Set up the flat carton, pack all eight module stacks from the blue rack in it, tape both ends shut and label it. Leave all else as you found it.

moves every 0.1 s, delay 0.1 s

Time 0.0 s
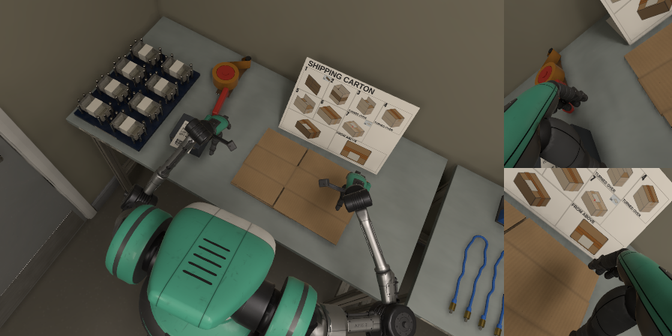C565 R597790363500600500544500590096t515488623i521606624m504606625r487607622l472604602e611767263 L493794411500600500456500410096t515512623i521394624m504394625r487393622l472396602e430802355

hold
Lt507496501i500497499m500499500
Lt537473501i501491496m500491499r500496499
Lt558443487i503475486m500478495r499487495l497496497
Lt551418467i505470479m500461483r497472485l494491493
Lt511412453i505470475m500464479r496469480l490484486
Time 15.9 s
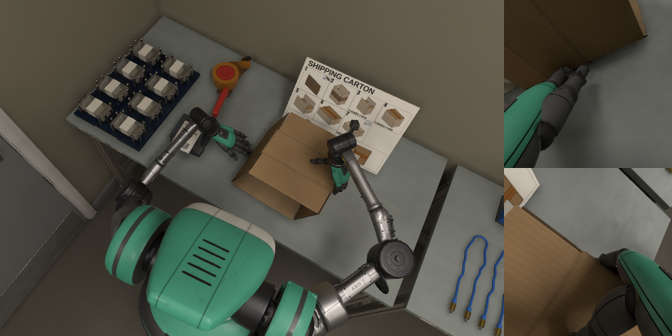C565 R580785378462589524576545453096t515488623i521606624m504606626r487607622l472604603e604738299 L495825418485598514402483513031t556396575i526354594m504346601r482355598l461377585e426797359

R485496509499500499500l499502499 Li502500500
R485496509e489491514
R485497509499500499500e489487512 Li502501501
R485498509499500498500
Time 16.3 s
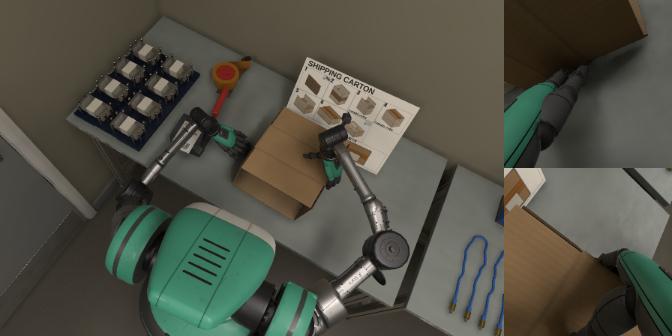C565 R574782382462590523576544453096t515488623i521606624m504606626r487607622l472605602e600736304 L495825418485598514402483513031t556396575i527355595m504346602r482355598l461377585e426797359

R484499509i500498500l500499500 Li502501501
R484500510i500496501
R484501509500500499500i500495501 Li501500501
R485501509499500499500t500504501i500492503m500497500l501498501
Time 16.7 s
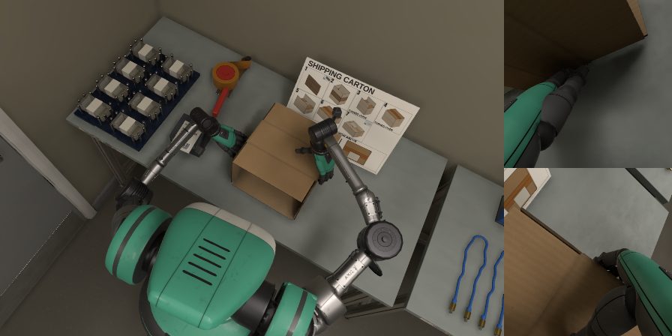C565 R568782386464591522577542452096t515487623i521607623m504608625r487607622l472604602e596733309 L495825418485598514402483513030t556396575i527357597m504346602r482355598l461377585e426797359

R485501508499500499500i500490503 Li501499499m500501501
R488502507t501505501i500489503m500497500 Li500501501
R491502505500500499500i500492502m500499500 Li500498497
R495501503t501505501i500492502 Li499500499
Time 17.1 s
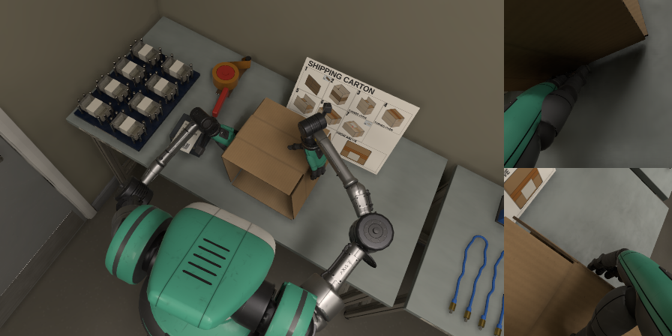C565 R562782389465591521578541452096t515488623i521602625m504606625r487607622l473602603e591733314 L495825418484598514402483513029t556396575i528358600m504346602r482355598l461377585e426797359

Rm500501500 Li499500500
Rt500503500i499492502 Li499501500m501500500
Li500496495
Li500496494
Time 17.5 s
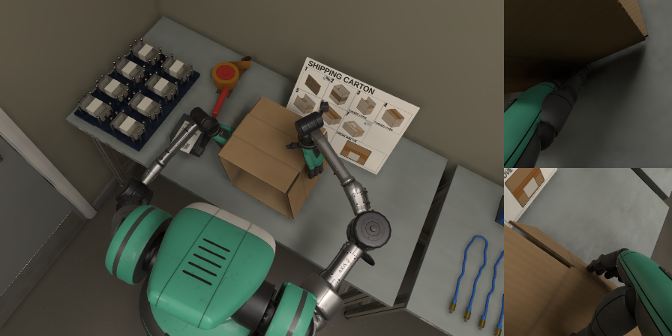C565 R561783390466592521578540452096t516490623i521599626m504606625r487607622l473602603e590733315 L495825418484598514402483513028t556396575i526360602m504347602r482355598l461377585e426797359

Rt500503501i500495501 Li500495493
L500500500i500500499
Ri500497500 Lm502500500
Li500501500
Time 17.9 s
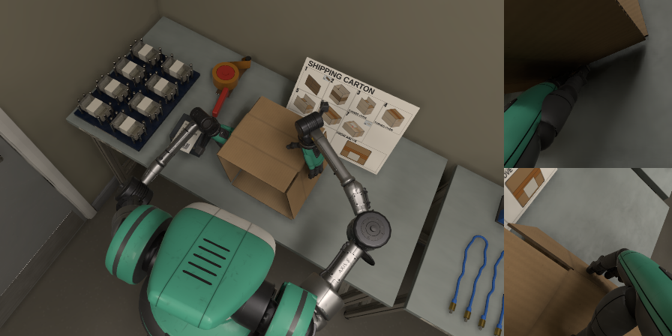C565 R561783390466592521578540452096t516490623i521597626m504606625r487607622l473602603e590733315 L495825418484598514402483513029t556396575i526358600m504347602r482355598l461377585e426797359

Ri500497501 Li501496495
Ri500498500 Li501495494m501500499
Ri500497501 Li501495493m501499499
Rt499501500 Li501496495
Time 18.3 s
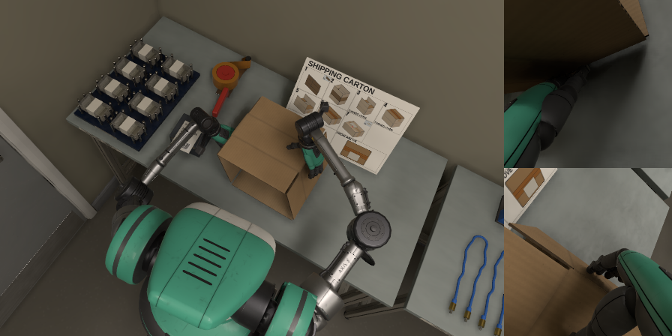C565 R561783390466592521578540452095t516492623i521598626m504606625r487607622l473602603e590733315 L495825418484598514402483513028t556396575i526360601m504347602r482355598l461377585e426797359

Rt499500500 Li500501500m501500500
Lm501500500
Ri500498500
Li500496495
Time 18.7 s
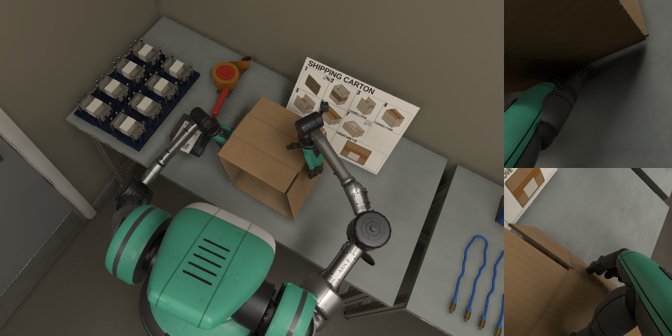C565 R561783390466592521578540452095t515492623i521597626m504606625r487607622l473602603e590733315 L495825418484598514402483513028t556396575i526361602m504347602r482355598l461377585e426797359

Rt500498500i500499500 Li500495494m501499499
Rt500497499 Li500495493
Rt500497499 Li501497495
Rt500498500 Li500501500
hold
